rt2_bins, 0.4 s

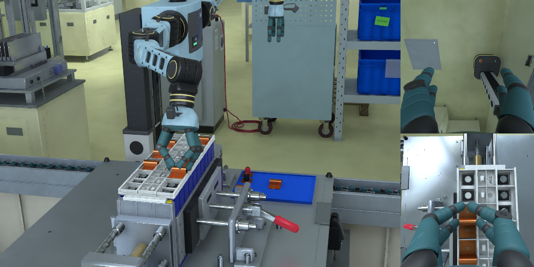R 289 -839 234, 0 -41 -91, -100 0 0, 2, tips 18 -11 128, 19 7 127, -19 24 131, -19 -23 131. L 370 341 338, 0 0 -100, 0 -100 0, 112, tips 19 66 131, 19 -66 131, -19 -66 131, -19 66 131. Base. Camera 666 -2009 734, -25 91 -33, 97 25 -3

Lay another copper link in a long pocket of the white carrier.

0 128 128 126 128 128 128 252 128 128 128 128 128 128 128 128 128 128 128 128 128 128 128 128 128 128 0 128 128 128 128 128 128 128 128 128 128 128 128 128 128 128
